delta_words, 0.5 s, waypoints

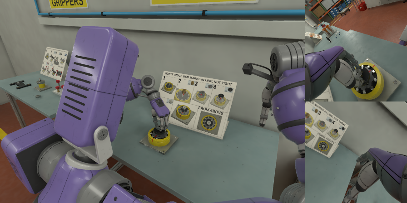R 345 293 460, 0 100 0, 59 0 81, 96, tips 15 -12 123, 21 106 124, 4 106 125, -13 107 122. L 24 510 699, 0 100 1, -61 -1 79, 26, tips 17 -26 124, 24 -67 125, 6 -66 125, -10 -42 57. Base. Camera 1463, -1 47 88, 100 2 0

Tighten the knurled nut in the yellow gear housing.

R left 1t500500500 L left 1 ccw 61 close 1t500499500i500500500m500500500r500500500 B500500500
